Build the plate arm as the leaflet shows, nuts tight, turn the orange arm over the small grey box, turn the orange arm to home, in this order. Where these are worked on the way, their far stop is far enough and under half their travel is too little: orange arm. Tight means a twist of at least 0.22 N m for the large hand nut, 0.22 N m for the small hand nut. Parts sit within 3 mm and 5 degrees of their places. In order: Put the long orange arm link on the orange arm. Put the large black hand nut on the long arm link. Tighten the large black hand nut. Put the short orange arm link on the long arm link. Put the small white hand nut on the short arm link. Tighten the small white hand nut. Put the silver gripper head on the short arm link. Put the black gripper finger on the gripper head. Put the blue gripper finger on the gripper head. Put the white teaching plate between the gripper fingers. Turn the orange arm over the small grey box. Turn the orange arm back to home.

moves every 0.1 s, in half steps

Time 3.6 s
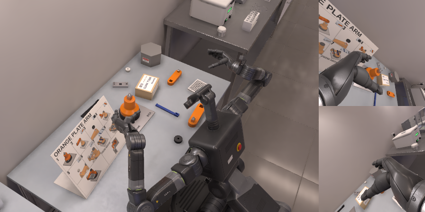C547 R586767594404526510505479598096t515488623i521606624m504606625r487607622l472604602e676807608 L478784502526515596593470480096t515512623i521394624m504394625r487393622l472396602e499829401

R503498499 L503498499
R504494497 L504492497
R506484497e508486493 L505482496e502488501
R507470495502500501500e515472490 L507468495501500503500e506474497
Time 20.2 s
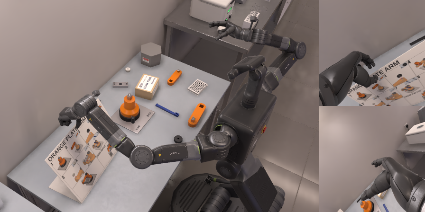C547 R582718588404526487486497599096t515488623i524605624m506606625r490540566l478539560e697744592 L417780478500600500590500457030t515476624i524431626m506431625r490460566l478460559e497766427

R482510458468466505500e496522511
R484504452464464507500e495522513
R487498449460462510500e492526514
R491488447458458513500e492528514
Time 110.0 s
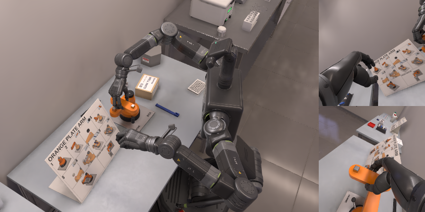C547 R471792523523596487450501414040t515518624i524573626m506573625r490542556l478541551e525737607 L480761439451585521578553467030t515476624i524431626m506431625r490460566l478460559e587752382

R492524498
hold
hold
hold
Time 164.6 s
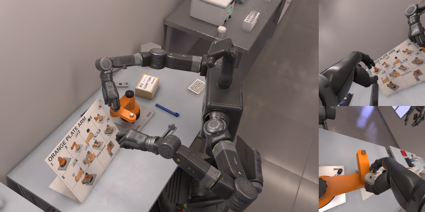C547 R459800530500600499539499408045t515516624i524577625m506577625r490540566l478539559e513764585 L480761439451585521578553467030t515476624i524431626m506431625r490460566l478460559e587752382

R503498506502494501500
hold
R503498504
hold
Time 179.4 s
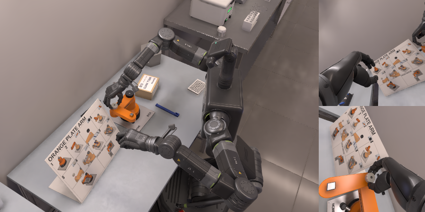C547 R459801530500600499406499466026t508526624i525565625m506568625r490541557l478541552e522747608 L480761439451585521578553467030t515476624i524431626m506431625r490460566l478460559e587752382

R501496503502504501500t514526491r500501499l500501499
R501496503
Rt515526491r499501499
hold
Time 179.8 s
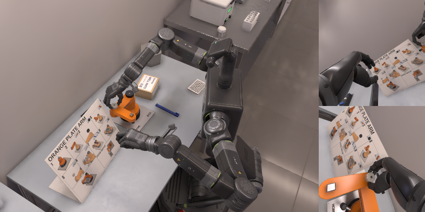C547 R459801530499600500406499467025t510526624i524565625m505567625r490542556l478542551e522747607 L480760439451585521578553467030t515476624i524431626m506431625r490460566l478460559e587752382

hold
hold
R502494505
hold
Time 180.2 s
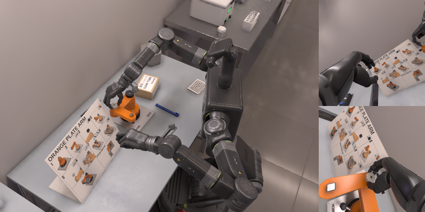C547 R459801530500600500406499466026t512526624i524566625m505567625r490542556l478542551e522747608 L480760439451585521578553467030t515476624i524431626m506431625r490460566l478460559e587752382

Rt513526491i497485495r500501500
hold
hold
R503496504501548498500e487510474
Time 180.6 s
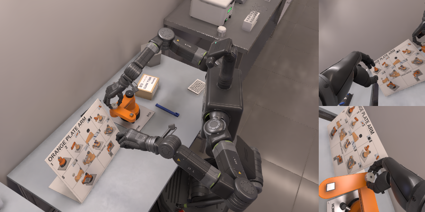C547 R459801530500600500406499466025t513526624i525566626m505567625r490543556l478542551e522747608 L480760439451585521578553467030t515476624i524431626m506431625r490460566l478460559e587752382

R503496504500586500500
R502496501500578500500
hold
R502494505
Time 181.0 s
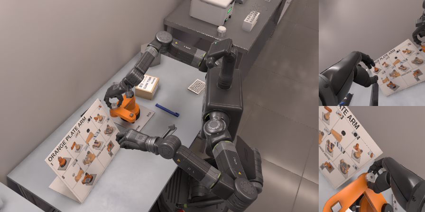C547 R459801530500600499400500506025t512526624i525565625m505568625r490543556l478542551e519748601 L480761439451585521578553467030t515476624i524431626m506431625r490460566l478460559e587752382

Rt514526492
hold
Rt508513497i498493498m500492497
Rt500500499i499500500m500500501
Rt500499500i500501500m500501500
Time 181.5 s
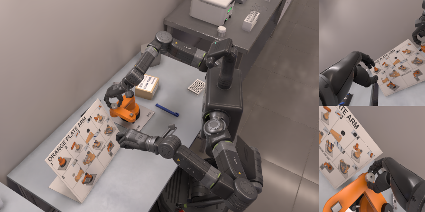C547 R459801530500600499400500506027t512525624i526566626m506568626r490543556l478542551e519748601 L480760439451585521578553467030t515476624i524431626m506431625r490460566l478460559e587752382

Rt500499500i500501500m500501500
Rt500499500i500501500m500502500
Rt500498500i499501500m500503500
Rt501493500i499509499m500508499r500499502l501498502
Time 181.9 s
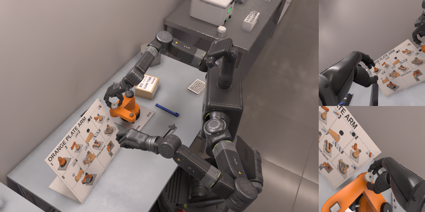C547 R459800531500600500400500507032t512523624i526569626m506571626r490543556l478542551e519747601 L480760440451585521578553466030t515476624i524431626m506431625r490460566l478460559e587752382

Rt502492500i499512499m500508499r500498506l500499503
Ri498509500r500500505l501498506
Rt502497500i499502500r500500503l500499504
Rm501500500r500500502
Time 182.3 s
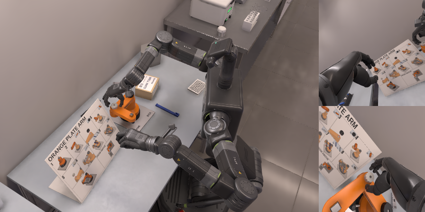C547 R459800530500600500400500507049t514516624i524580625m506579625r490542562l479540556e519747601 L480760439451585521578553467030t515476624i524431626m506431625r490460566l478460559e587752382

Rr500500502l500500502
Rr500500502
Rr500500502
R501496503l501500501
Rr500499501
Rr500499501
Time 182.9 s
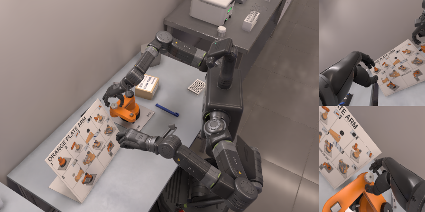C547 R459800530500600500400500507048t515515624i524579625m507578625r490541565l479539559e519747601 L480760439451585521578553467030t515476624i524431626m506431625r490460566l478460559e587752382

Rl500500501
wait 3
R502500501
hold
hold
R501484503500504500500t500494500i500506500m500506500
R499468506500508500500t500492500i500508500m500508500
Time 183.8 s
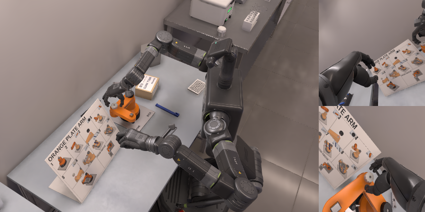C547 R459799530500600500400500509055t515512624i524582625m507582625r490540566l479539560e519747600 L480760439451585521578553467030t515476624i524431626m506431625r490460566l478460559e587752382

R490452522502514501500
R480450544503518499500
R466470573504526500500e508480509
R455498592505534498500
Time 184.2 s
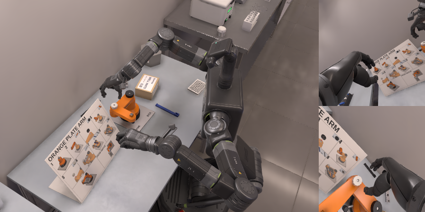C547 R454792540500600502403500523064t515507624i524586625m507586625r490540566l479539560e520743601 L481760439451585521578553467030t515476624i524431626m506431625r490460566l478460559e587752382

R452526597505538498500
R453538591505540498500
R461544586505540498500
R465544583506540497500
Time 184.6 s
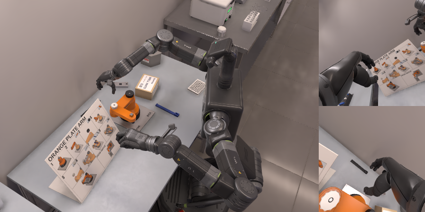C547 R447798555502600504410500544064t515507624i524586625m507586625r490540566l479539560e520746603 L480760440451585521578553466030t515476624i524431626m506431625r490460566l478460559e587752382

R473544581506540497500e493516492
R479544578505540498500
R485544579505540498500
R493544578505540496500
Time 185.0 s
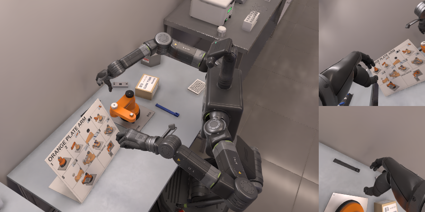C547 R442808573507600507428500569064t515507624i524586625m507586625r490540566l479539560e519751602 L480760439451585521578553467030t515476624i524431626m506431625r490460566l478460559e587752382

R498544581505540496500
R505544581505540496500
R511544582505540496500
R519546584503540495500e501522510
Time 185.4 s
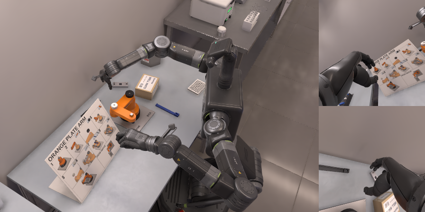C547 R443816586511599507446500584064t515507624i524586625m507586625r490540566l479539560e518757603 L480760439451585521578553467030t515476624i524431626m506431625r490460566l478460559e587752382

R525546585503540495500
R532548589503540495500
R539552591503540495500
R543554595501538494500
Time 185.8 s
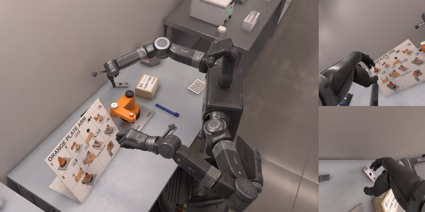C547 R449827605517598505474500596064t515507624i524586625m507586625r490540566l479539560e520762607 L480760439451585521578553467030t515476624i524431626m506431625r490460566l478460559e587752382

R544554594501534494500
R541552590500530496500
R534548570501522498500e513522526
R523540552501512498500
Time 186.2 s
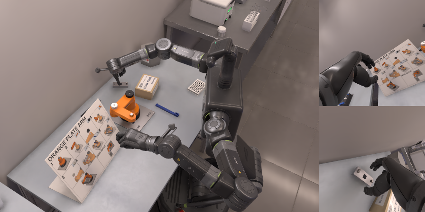C547 R456836619520598501491500600064t515507624i524586625m507586625r490540566l479539560e523768613 L480760440451585521578553466030t515476624i524431626m506431625r490460566l478460559e587752382

R515524527
R506508510500502500500
hold
R500498500500500500500
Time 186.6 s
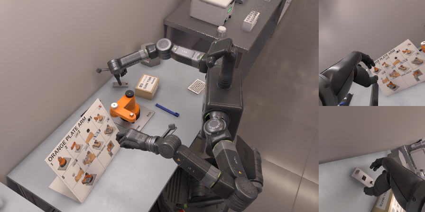C547 R458839622521598501493500600064t515507624i524586625m507586625r490540566l479539560e524769615 L480760439451585521578553467030t515476624i524431626m506431625r490460566l478460559e587752382

hold
R501500503
hold
hold
R502522501t500505500i500497500m500497500
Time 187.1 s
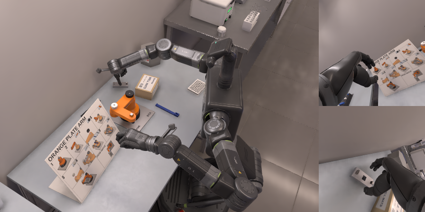C547 R458839622521598501493500600064t515507624i524586625m507586625r490540566l479539560e524769614 L480760439451585521578553467030t515476624i524431626m506431625r490460566l478460559e587752382

R502544501t500507500i500495500m500495500
R502554501i500495500
R502542501t500505500i500495500m500495500
R502524501t500504500i500495500m500495500
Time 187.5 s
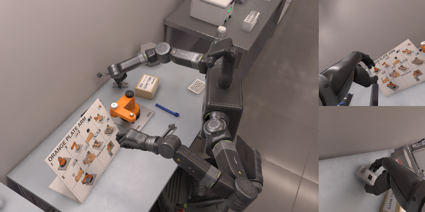C547 R458848622521598501493500600052t515514624i524581625m507581625r490540566l479539560e523774612 L480760439451585521578553467030t515476624i524431626m506431625r490460566l478460559e587752382

Rt500504500i500495500m500495500
Rt500503500i500495500m500495500
Rt500503500i500495500m500496500
Rt500503500i500495500m500496500
